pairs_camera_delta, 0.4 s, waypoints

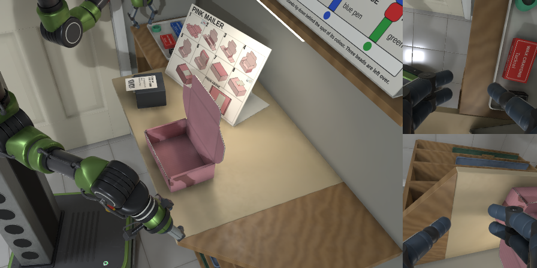R -73 213 962, 25 28 92, -62 -69 38, 43, tips 0 -31 145, 12 29 146, -12 29 146. L -245 -471 1628, -7 62 78, 90 -29 31, 40, tips 0 30 146, 12 -28 147, -12 -28 147. Base. Camera 961, 1 -71 -70

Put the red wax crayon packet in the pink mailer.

R: position x=-1 y=+0 z=+0 grip=-1 thumb thumb_x=+0 thumb_y=+1 thumb_z=-1 index index_x=+0 index_y=-1 index_z=-1 middle middle_x=+0 middle_y=+0 middle_z=+0 | L: position x=+0 y=+0 z=-1 grip=+1 thumb thumb_x=+0 thumb_y=+0 thumb_z=+0 index index_x=+0 index_y=-1 index_z=-1 middle middle_x=+0 middle_y=+0 middle_z=-1 | base forward=+26 left=+91 turn_left=-4.8
